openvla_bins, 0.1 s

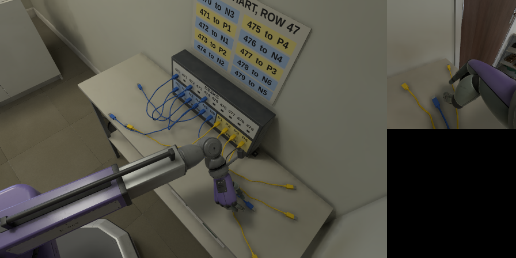R 165 251 798, 58 53 62, -12 81 -58, 8, tips 15 28 122, 15 67 123, 6 36 87, -9 31 79, -18 32 70. Base. Camera 873, 5 -56 -82

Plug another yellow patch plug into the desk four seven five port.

128 147 119 127 142 147 23 128 128 128 128 128 128 128 128 128 128 128 128 128 128 128 128 128 128
